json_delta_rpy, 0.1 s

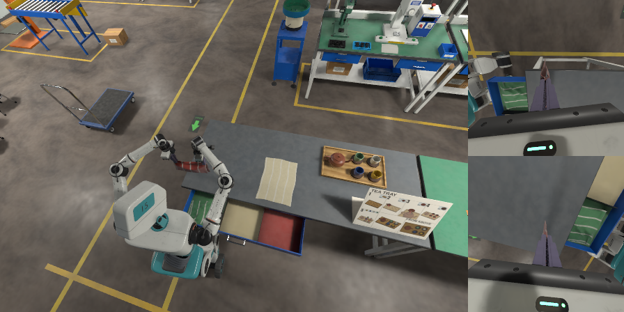R 542 -95 1008, -1 5 -100, -100 -4 1, 3. L 536 119 1006, 0 -5 -100, 100 4 0, 3. Base. Camera -122 -522 2284, 50 15 -85, 16 -98 -8

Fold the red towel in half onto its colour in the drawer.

{"right": {"grip": 0.00}, "left": {"grip": 0.02}, "base": {"forward": -6.6, "left": -0.1, "turn_left": 2.5}}
